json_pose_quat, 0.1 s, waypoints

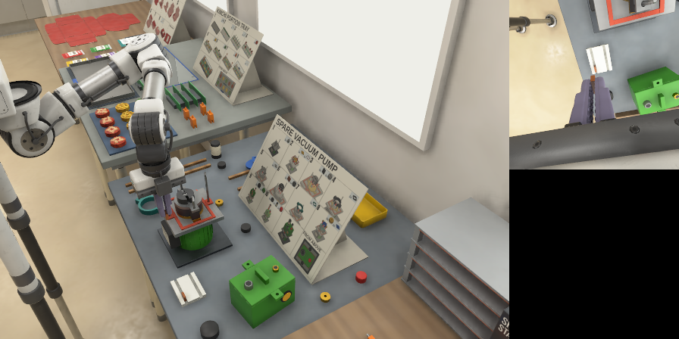R 470 -306 254, 0 -1 -100, 100 0 0, 5. Base. Camera 301 -1105 953, 37 71 -60, 88 -48 -3
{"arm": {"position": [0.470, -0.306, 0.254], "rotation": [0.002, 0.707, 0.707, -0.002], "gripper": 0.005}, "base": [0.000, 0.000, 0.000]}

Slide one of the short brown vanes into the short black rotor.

{"arm": {"position": [0.518, -0.231, 0.262], "rotation": [0.000, 0.714, 0.700, 0.002], "gripper": 0.000}}
